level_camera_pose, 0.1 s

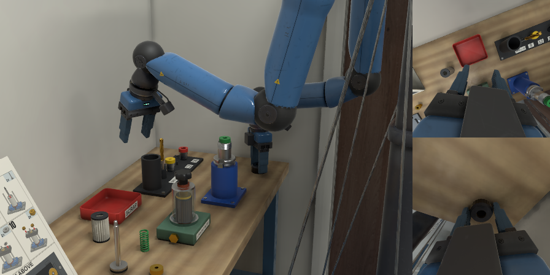R 167 626 1595, 1 100 0, -28 0 96, 55. L -186 417 1292, -23 93 28, 78 0 62, 54. Camera 645, 0 31 95, 100 1 0
R542657649501600500472500596055 L454604573477593528578500562054

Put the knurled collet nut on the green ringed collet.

R542656649501600500472500596010 L453604573477593528578500562054
